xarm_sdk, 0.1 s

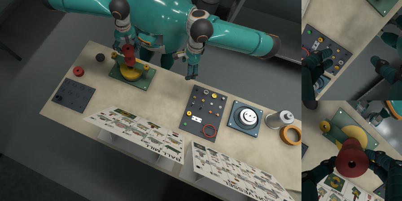R 331 -28 229, 0 0 -100, -67 74 0, 49, tips 0 -34 145, 12 31 146, -12 33 147. L 324 265 242, 0 0 -100, -83 -56 0, 73, tips 0 46 145, 12 -45 146, -12 -45 146. Base. Camera 756 271 917, -31 -13 -94, -39 92 0
right.set_servo_cartesian([331.3, -28.3, 228.6, 180.0, 0.0, -137.8])
right.set_gripper_position(327)
right.move_thumb(0.0, -33.6, 145.0)
right.move_index(11.5, 31.5, 146.2)
right.move_middle(-11.5, 32.5, 146.5)
left.set_servo_cartesian([323.9, 264.9, 242.4, 179.8, 0.0, -56.0])
left.set_gripper_position(495)
left.move_thumb(0.0, 45.7, 145.2)
left.move_index(11.5, -44.9, 146.4)
left.move_middle(-11.5, -44.8, 146.3)
base.move(0.0, 0.0, 0.0)

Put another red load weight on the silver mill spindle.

right.set_servo_cartesian([331.3, -28.3, 225.2, 180.0, 0.1, -137.8])
right.set_gripper_position(226)
right.move_thumb(0.0, -7.8, 137.0)
right.move_index(11.5, 11.9, 141.2)
right.move_middle(-11.5, 11.8, 141.5)
left.set_servo_cartesian([323.6, 264.9, 242.5, 179.8, 0.0, -56.0])
left.set_gripper_position(497)
left.move_thumb(0.0, 46.4, 145.2)
left.move_index(11.5, -45.0, 146.4)
left.move_middle(-11.5, -45.7, 146.2)
base.move(0.0, -0.1, 0.0)
